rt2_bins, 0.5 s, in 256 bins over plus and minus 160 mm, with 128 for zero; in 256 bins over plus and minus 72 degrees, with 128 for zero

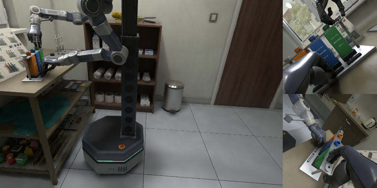R 519 -85 925, 0 -1 -100, -19 98 -1, 37, tips 14 21 124, 23 72 125, 7 72 125, -10 41 65, -21 39 60. L 438 51 790, 58 -2 -82, -82 2 -58, 0, tips 12 -48 121, 21 -49 125, 4 -53 127, -12 -47 121, -28 -49 110. Base. Camera -144 1173 1199, -5 -89 -45, -100 3 5

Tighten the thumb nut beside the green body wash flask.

0 128 129 129 129 128 190 157 129 128 129 128 128 128 128 128 128 128 127 129 128 128 128 128 128 128 128 128 128 255 128 128 128 128 128 128 128 128 128 128 128 128 128 128 128 128 128 128
